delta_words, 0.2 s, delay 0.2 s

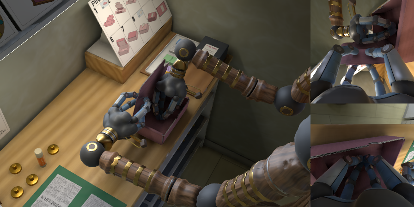R 69 1159 912, -26 88 -39, -92 -35 -17, 1, tips 0 -7 179, 8 2 178, 2 13 182, -7 4 180. L -20 1035 875, 51 7 86, 46 82 -34, 26, tips 0 26 175, 28 0 177, 0 -20 175, -20 0 174. Base. Camera 1983, 3 77 64, 100 -4 0

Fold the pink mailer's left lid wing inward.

R left 2 down 13 tipaway 0 close 1t500523485i469497477m498460471r535496472 L left 1 down 2 tipaway 0 close 18t500493498i484501494m500512495r511500496 B500500500
